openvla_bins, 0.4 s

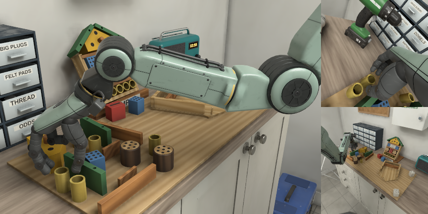R -209 122 714, 0 92 40, -99 -5 10, 42, tips 19 26 148, 31 87 150, 8 87 150, -14 48 80. Base. Camera 469, 0 -92 -40

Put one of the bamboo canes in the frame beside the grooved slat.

128 134 129 128 128 128 93 128 128 128 128 128 128 128 128 128 128 128 128 128 128 128
